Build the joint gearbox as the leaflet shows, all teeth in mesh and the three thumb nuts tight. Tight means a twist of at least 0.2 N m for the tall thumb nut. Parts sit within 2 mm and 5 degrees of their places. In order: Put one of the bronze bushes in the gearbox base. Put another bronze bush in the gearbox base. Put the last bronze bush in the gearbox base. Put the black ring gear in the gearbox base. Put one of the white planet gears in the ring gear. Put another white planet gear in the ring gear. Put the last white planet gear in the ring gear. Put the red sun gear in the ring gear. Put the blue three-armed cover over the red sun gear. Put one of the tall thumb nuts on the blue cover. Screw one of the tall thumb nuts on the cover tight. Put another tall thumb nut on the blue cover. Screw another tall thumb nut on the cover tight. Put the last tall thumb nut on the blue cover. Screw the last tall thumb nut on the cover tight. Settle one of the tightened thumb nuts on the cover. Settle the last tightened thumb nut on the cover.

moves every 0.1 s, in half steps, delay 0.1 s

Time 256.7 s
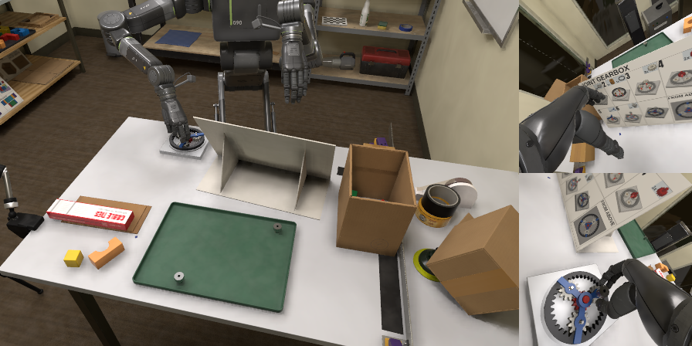C543 R435704519499600501558501419027t514525624i524568625m506567625r490540560l478540554e370634594 L526644500500600501491499600096t515512623i521394624m504394625r487393622l472396602e551650574

R500494500499426497500i499501500
R504494501499426497500t500500501m500501500r500500502l500500504
R504496501498420499500r500500502l500500502
R504498501498408499500
R504496501498396499500l500500501
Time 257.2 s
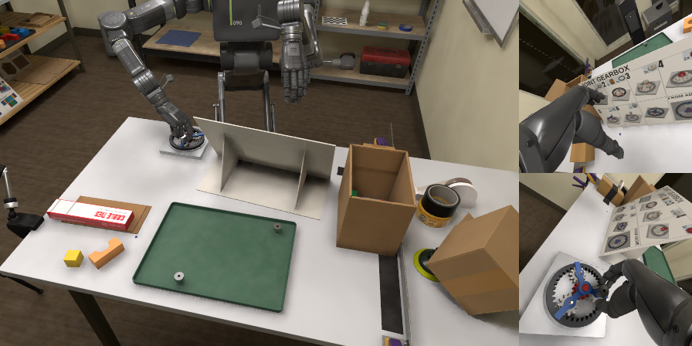C543 R435704518500600500595500470028t514525625i523569625m506569625r490540565l479539559e375636588 L526644500500600501491499600096t515512623i521394624m504394625r487393622l472396602e551650574

R504498501498386499500e575518431
R501496503500378500500e592508421
R501496503500374500500e612502416
R501496503499372502500e620498421
R504496501499372502500e622492433
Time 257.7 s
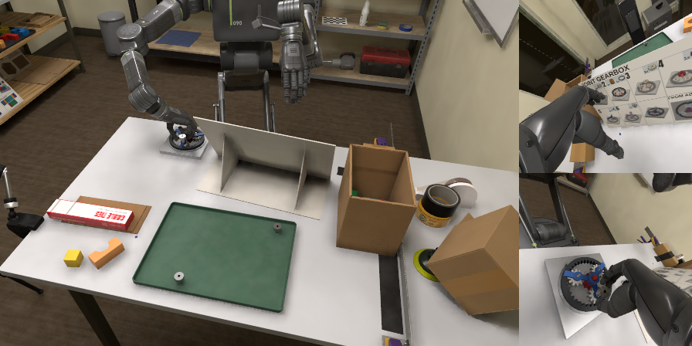C543 R436704518502600500578499562028t514525625i523569625m506569625r490540566l479539560e396639571 L526644500500600501491499600096t515512623i521394624m504394625r487393622l472396602e551649574

R501498503499382502500e610492447
R502496501499424502500
R497494501499466504500
hold
R499498504
